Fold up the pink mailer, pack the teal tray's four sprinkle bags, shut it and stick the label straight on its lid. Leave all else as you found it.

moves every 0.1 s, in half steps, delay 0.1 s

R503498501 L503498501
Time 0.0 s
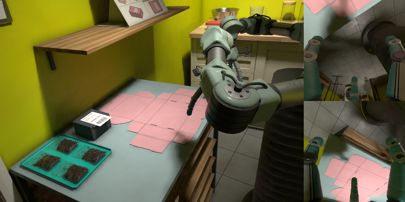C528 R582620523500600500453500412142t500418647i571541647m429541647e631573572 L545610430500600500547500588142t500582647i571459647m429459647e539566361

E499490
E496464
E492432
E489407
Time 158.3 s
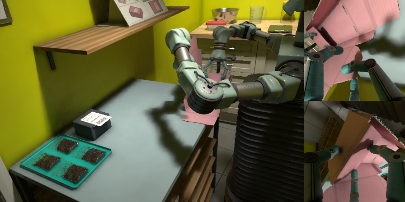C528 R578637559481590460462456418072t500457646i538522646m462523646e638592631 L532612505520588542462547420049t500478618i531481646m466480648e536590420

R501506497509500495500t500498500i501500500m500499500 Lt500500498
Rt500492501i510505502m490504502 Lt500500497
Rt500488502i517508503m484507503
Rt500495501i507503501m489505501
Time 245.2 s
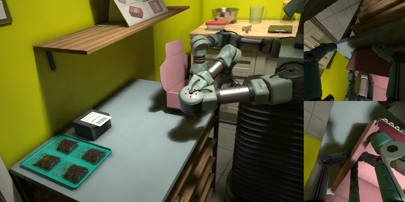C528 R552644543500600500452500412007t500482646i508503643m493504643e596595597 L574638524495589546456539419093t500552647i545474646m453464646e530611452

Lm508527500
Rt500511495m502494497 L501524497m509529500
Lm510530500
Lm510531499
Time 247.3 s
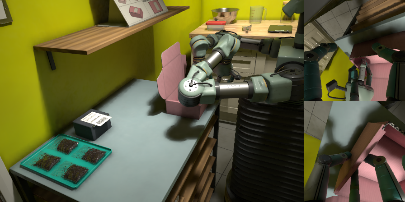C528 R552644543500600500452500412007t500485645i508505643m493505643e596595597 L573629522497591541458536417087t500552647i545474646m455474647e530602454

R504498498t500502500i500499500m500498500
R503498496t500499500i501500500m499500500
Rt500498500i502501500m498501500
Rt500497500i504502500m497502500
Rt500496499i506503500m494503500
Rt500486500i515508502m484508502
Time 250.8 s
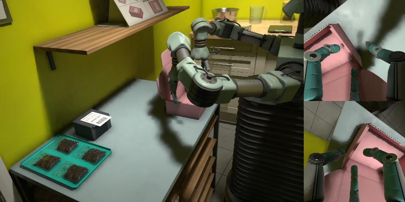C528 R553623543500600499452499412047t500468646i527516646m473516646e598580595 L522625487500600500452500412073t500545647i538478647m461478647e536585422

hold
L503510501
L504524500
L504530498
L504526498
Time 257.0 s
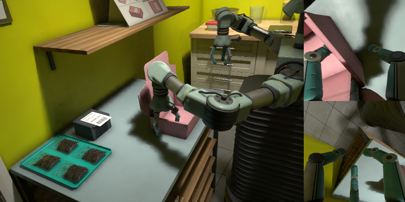C528 R587618570500600499452499412047t500468646i527516646m473516646e628580624 L501642456500600500453500412074t500545647i539477647m461477647e544595402

L521474509
L526450507
R503498501 L526432498
L525424491
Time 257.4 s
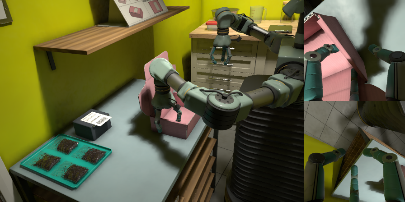C528 R587618570500600500452499412047t500468646i527516646m473516646e628580624 L504637457499600500453500412074t500545647i539478647m461477647e545591402

L520428487500498500500
L517446484499486498500
L513462482499472498500
L510472477500462500500
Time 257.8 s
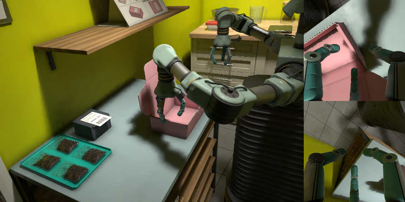C528 R587618570500600500452499412047t500468646i527516646m473516646e628580624 L507626455499600500456500410074t500545647i539478647m461477647e546587401

L505476470500460500500
L503480462500460500500
L500482457500460500500
L496484450498460501500
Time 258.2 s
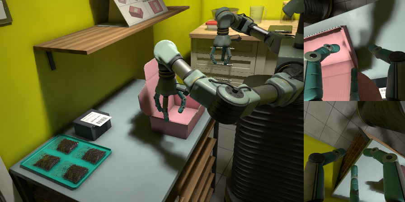C528 R587618570500600500452499412047t500468646i527516646m473516646e628580624 L508622450500600500478500402074t500545647i539478647m461477647e549586398

L492484443498460501500
L489488440500462500500
L486492439500462500500e518492479
L486494448500468500500
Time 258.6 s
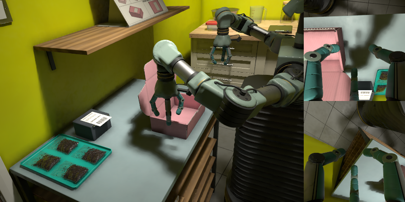C528 R587618570500600500452499412047t500468646i527516646m473516646e628580624 L506620439500600500506500400074t500545647i539478647m461477647e553586393

L488494461498474501500
L495494478
hold
hold
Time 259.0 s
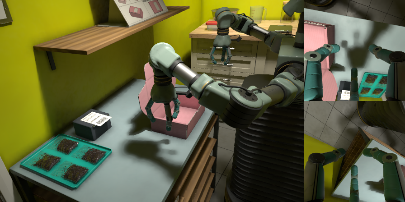C528 R587618570500600500452499412047t500468646i527516646m473516646e628580624 L503619432500600500520500402074t500545647i539478647m461477647e554585391

L502496499
hold
hold
B499504497
B497510492
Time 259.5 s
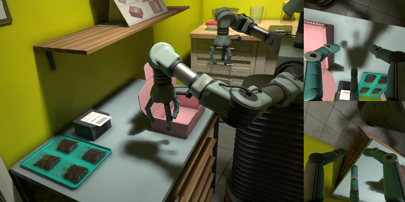C528 R587618570500600499452499412047t500468646i527516646m473516646e628580624 L503619432500600500520500402074t500545647i539478647m461477647e554585391

B494518486
B491525480
B489532475
B488538470
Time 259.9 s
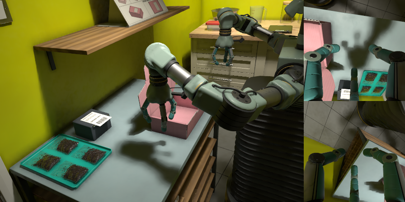C528 R590618565500600499448499415047t500468646i527516646m473516646e632580617 L499619431499600499515499401074t500545647i539478647m461477647e549585388

B486545465
B485550460
B484555456
B482559453
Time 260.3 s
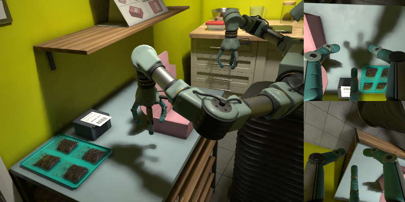C528 R593618551500600499439499421047t500468646i527516646m473516646e641580600 L488619428499600500504500400074t500545647i539478647m461477647e534585380

B481563451
B481565449
B480567447
B480569445
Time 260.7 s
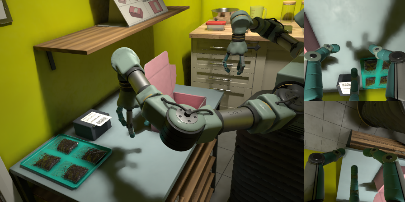C528 R596618529499600500426499433047t500468646i527516646m473516646e652580566 L472619426499600500487500401074t500545647i539478647m461477647e506585370

B480569445
B480568446
B480567448
B481565449
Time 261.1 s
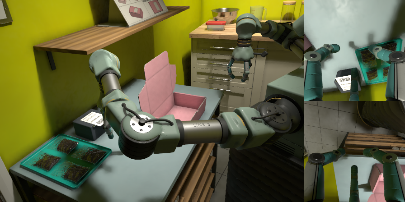C528 R595618510500600500417499444047t500468646i527516646m473516646e656580544 L457619426499600500473500404074t500545647i539478647m461477647e487585367

B481562451
B482558454
L504496500 B484554458
B485549462
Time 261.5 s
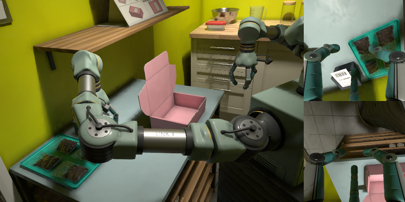C528 R592617492500600500410500457047t500468646i527516646m473516646e657580515 L443619429499600500459500409074t500545647i539478647m461477647e464585366

B487543466
B489536471
B490529476
B492523481
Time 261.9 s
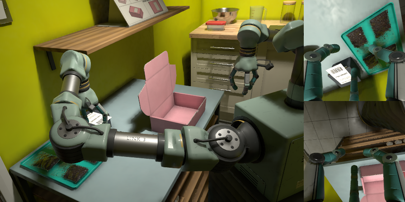C528 R588618480500600500406500466047t500468646i527516646m473516646e655580493 L433619432499600500450500413074t500545647i539478647m461477647e444585368

B495516487
B497508494
hold
hold
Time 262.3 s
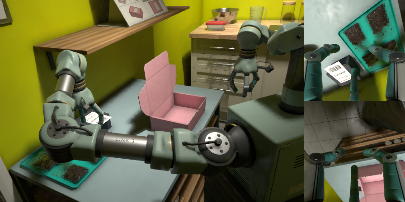C528 R586618476500600500405500469047t500468646i527516646m473516646e654580488 L431619433499600500448500415074t500545647i539478647m461477647e441585369

hold
hold
hold
E508499
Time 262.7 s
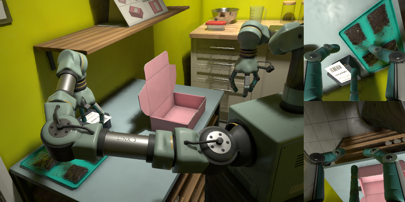C528 R587618477499600500405499469047t500468646i527516646m473516646e653580488 L431619433499600500448500415074t500545647i539478647m461477647e441585368

L504496499 E532495
E565490
E596485
E612482
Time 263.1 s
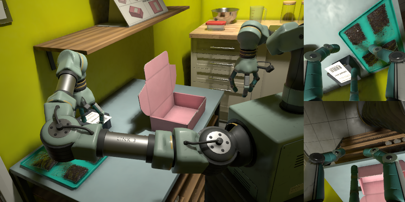C528 R587618477499600500405499469047t500468646i527516646m473516646e653580488 L432619433499600500448500415074t500545647i539478647m461477647e441585368

E610482
E588486
E554491
hold
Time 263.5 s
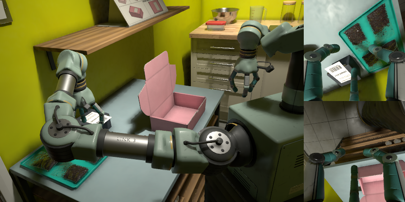C528 R587618477499600500405499469047t500468646i527516646m473516646e653580488 L431619433499600500448500415074t500545647i539478647m461477647e441585368

hold
hold
hold
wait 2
L501500497500508500500t500505500i504498500m496498500
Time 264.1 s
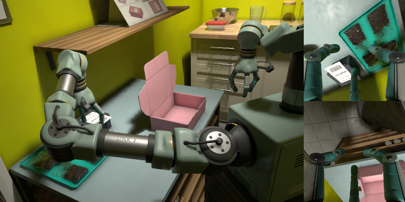C528 R587618477499600500405499469047t500468646i527516646m473516646e653580488 L431619433499600500448500415074t500545647i539478647m461477647e441585368

L499506498500516500500t500509500i507496500m493496500
L498512497500528500500
L497518495500536500500
L496520493500542500500
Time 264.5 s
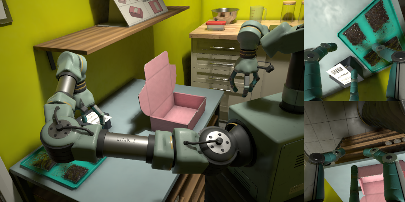C528 R587618477499600500405499469047t500468646i527516646m473516646e653580488 L431621433499600500436500423089t500553647i545474647m454473647e440586368

L496520493500544500500
L497520495500544500500
L498520497500544500500
L497518495500544500500
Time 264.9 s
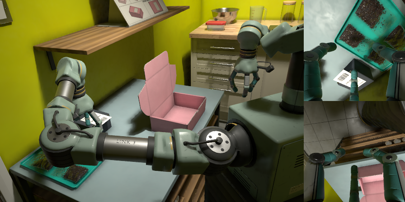C528 R587618477499600500405499469047t500468646i527516646m473516646e653580488 L429626432500600500417500444090t500553647i546474647m454473647e440588366

L497518495500544500500
L497518495500544500500
L498520497500544500500
L498520497500544500500
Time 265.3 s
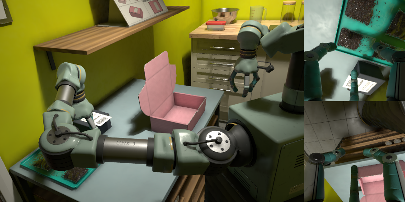C528 R587618477499600500405499469047t500468646i527516646m473516646e653580488 L428629432500600500406500466090t500553647i546474647m454473647e440589365

L498520497500544500500
L495520496500544500500
L495518496500544500500
L494518494502544499500
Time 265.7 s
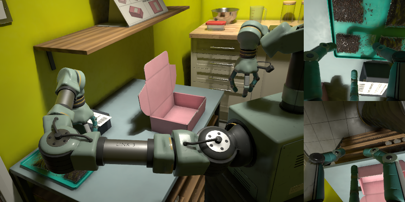C528 R587618477499600500405499469047t500468646i527516646m473516646e653580488 L427634431500600500400500493090t500553647i546474647m454473647e440590364

L494518494502542499500
L494520494501542502500
L495522496501544502500
L495520496500544500500
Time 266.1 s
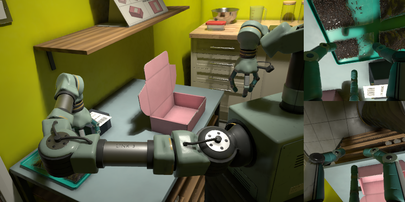C528 R587618477499600500405499469047t500468646i527516646m473516646e653580488 L426638431500600500403500524090t500553647i546474647m454473647e440592362

L495518496500542500500
L496514498500536500500
L499510498500528500500
L499504498500516500500
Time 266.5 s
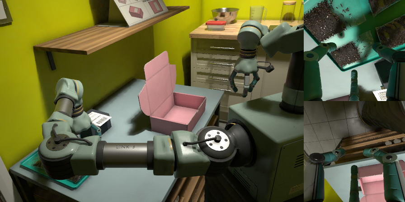C528 R587618477499600500405499469047t500468646i527516646m473516646e653580488 L425642430501600500411501546090t500553647i546474647m454473647e440593362

L502498499
hold
hold
hold
Lt500488500
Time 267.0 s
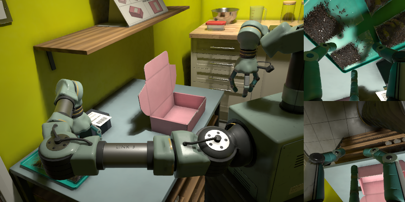C528 R587618477499600500405499469047t500468646i527516646m473516646e653580488 L424642430501600500412501548090t500553647i546474647m454473647e440593362

Lt500490502
Lt500492502
Lt500484497
Lt500482496
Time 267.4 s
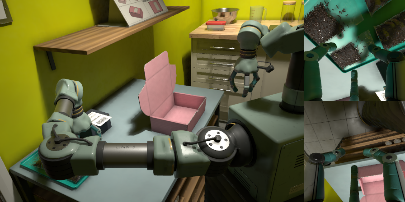C528 R587618477499600500405499469047t500468646i527516646m473516646e653580488 L424642430501600500412501548083t500543649i546474647m454473647e440593362

Lt500483495
Lt500487497
Lt500488497
Lt500489497
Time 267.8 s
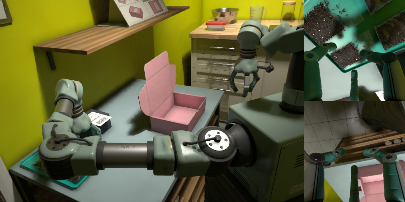C528 R587618477499600500405499469047t500468646i527516646m473516646e653580488 L425642430501600500412501548068t500521643i546474647m454473647e440593362

Lt500489497
Lt500490497
Lt500490496
Lt500490496
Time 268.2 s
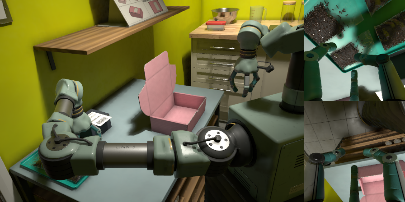C528 R587618477499600500405499469047t500468646i527516646m473516646e653580488 L424642430501600500412501548059t500507639i546474647m454473647e440593362

L503498498t500490496
L505504497t500491495
L505510497t500491495
L505510497t500491494
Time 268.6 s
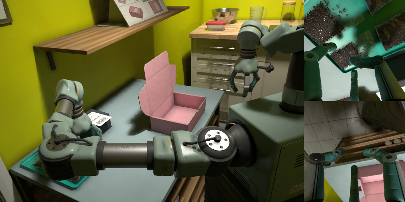C528 R587618477499600500405499469047t500468646i527516646m473516646e653580488 L425643430501600500412501548058t500495634i546474647m454473647e440593362

Lt500491495
Lt500490489
Lt500494495
Lt500498497
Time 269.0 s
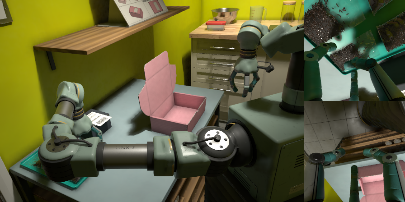C528 R587618477499600500405499469047t500468646i527516646m473516646e653580488 L425644430501600500412501548067t500482624i546474647m454473647e440594361

Lt500500499
hold
L502498499t500500499
L502510499t500500498
L503522501t500499498
L503528501t500499498
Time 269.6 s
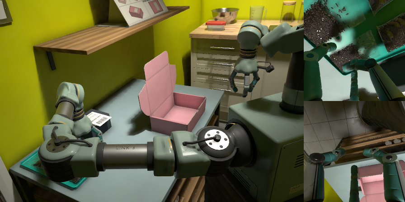C528 R587618477499600500405499469047t500468646i527516646m473516646e653580488 L425645430501600500412501548067t500481621i546474647m454473647e440594361

L502524499t500499497
L503514498t500499497
Lt500499497
Lt500499497
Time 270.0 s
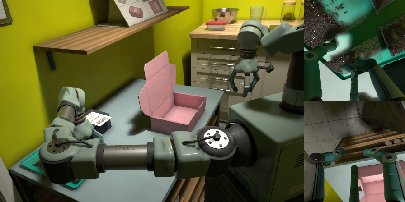C528 R587618477499600500405499469047t500468646i527516646m473516646e653580488 L425649430501600500412501548068t500480618i546474647m454473647e440595361

Lt500500499i500499500
Lt500501499
Lt500501499
L502496499
L502490499t500500498
L501490497t500499497
